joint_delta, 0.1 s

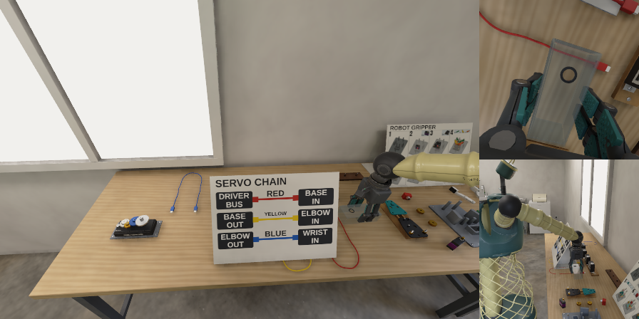R joints 160 68 -2 118 99 59 119, 560 -525 885, 2 1 -100, 100 0 2, 57. Torso joints 629. Base. Head -6 37. Camera 137 -10 1492, 80 -8 -60, -10 -99 0

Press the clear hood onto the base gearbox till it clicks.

R503498501500504503499491 B500500500 E501500
